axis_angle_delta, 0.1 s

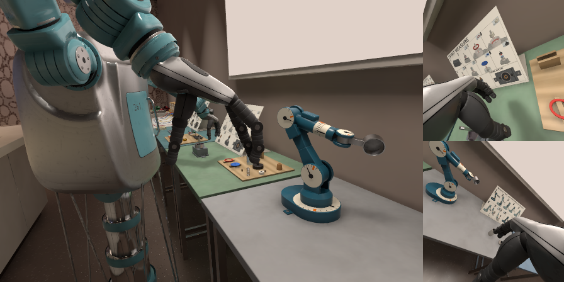R 346 -434 1163, 0 0 -100, 100 0 0, 96, tips 15 -12 123, 21 106 124, 4 106 125. L 328 533 983, 0 0 -100, -53 -85 0, 64, tips 15 -7 125, 21 -86 125, 4 -86 126. Base. Camera 359 -775 1264, -3 97 -23, 100 2 -7

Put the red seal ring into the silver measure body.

right position: 0.0 0.0 0.0
left position: 2.3 -2.9 -0.6; rotation: 0.00 0.00 1.00 9.5; gripper: 6.4; thumb: 0.0 0.0 0.0; index: 0.0 0.0 0.0; middle: 0.0 0.0 0.0
base: 0.0 0.0 0.0
